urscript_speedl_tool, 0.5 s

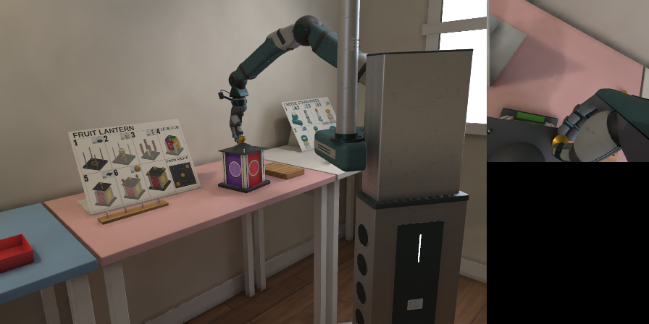R -25 262 1465, 20 80 -57, -27 60 75, 14, tips 15 34 124, 21 61 125, 4 64 125. Base. Camera 437, -1 24 97, 100 4 0

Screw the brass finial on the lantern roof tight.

speedl(in_tool([-0.013, -0.002, 0.002, -0.01, 1.16, 1.52]), a=5)
rq_move(255)
set_thumb([0.000, 0.000, 0.000])
set_index([0.000, 0.000, 0.000])
set_middle([0.000, 0.000, 0.000])
set_base([0.000, 0.000, 0.000])
